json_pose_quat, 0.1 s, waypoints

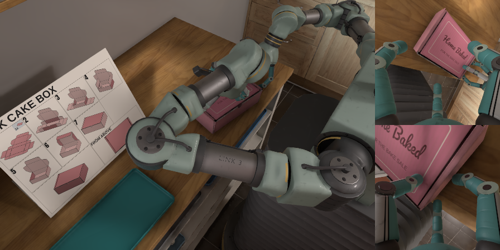R 406 -171 923, 9 50 -86, -15 -85 -51, 55, tips 0 -36 147, 31 18 147, -31 18 146. L 406 65 1054, 41 -26 -87, 75 -45 49, 108, tips 0 62 147, 54 -31 147, -54 -31 146. Base. Camera 103 619 1686, 37 -50 -78, -79 -61 1
{"right": {"position": [0.406, -0.171, 0.923], "rotation": [0.261, -0.961, 0.085, -0.024], "gripper": 0.055, "thumb": [0.000, -0.036, 0.147], "index": [0.031, 0.018, 0.147], "middle": [-0.031, 0.018, 0.146]}, "left": {"position": [0.406, 0.065, 1.054], "rotation": [0.221, 0.844, 0.475, 0.120], "gripper": 0.108, "thumb": [0.000, 0.062, 0.147], "index": [0.054, -0.031, 0.147], "middle": [-0.054, -0.031, 0.146]}, "base": [0.000, 0.000, 0.000]}

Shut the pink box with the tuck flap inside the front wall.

{"right": {"position": [0.406, -0.170, 0.921], "rotation": [0.260, -0.961, 0.088, -0.022], "gripper": 0.054, "thumb": [0.000, -0.034, 0.146], "middle": [-0.032, 0.018, 0.146]}, "left": {"position": [0.412, 0.093, 1.060], "rotation": [0.242, 0.862, 0.430, 0.116], "thumb": [0.000, 0.062, 0.146], "index": [0.053, -0.030, 0.147], "middle": [-0.054, -0.031, 0.147]}, "base": [0.001, 0.000, 0.000]}
